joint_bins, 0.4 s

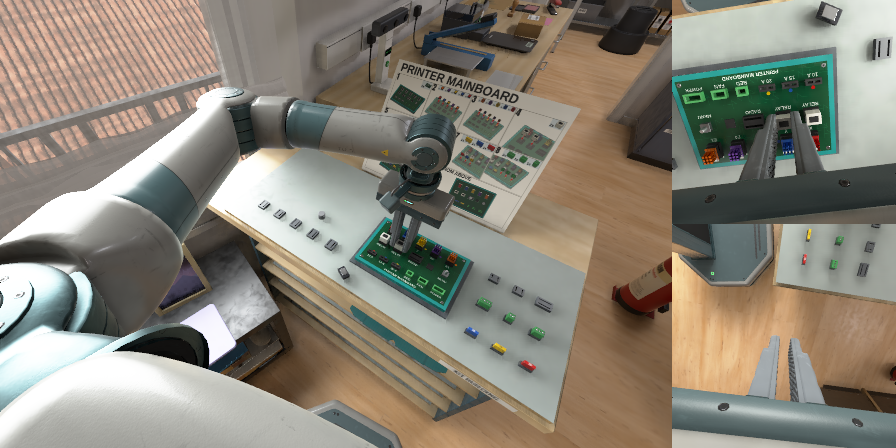R joints 109 74 -83 143 -66 101 -9, 343 -341 1088, 0 0 -100, 99 -16 0, 13. L joints 77 27 -84 113 -101 94 -104, 522 73 896, 0 0 -100, 15 99 0, 18. Torso joints 704. Base. Camera 122 32 1424, 56 28 -78, 45 -90 0

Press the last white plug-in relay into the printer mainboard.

128 128 128 127 128 128 128 26 127 128 127 127 126 127 127 0 128 128 128 128
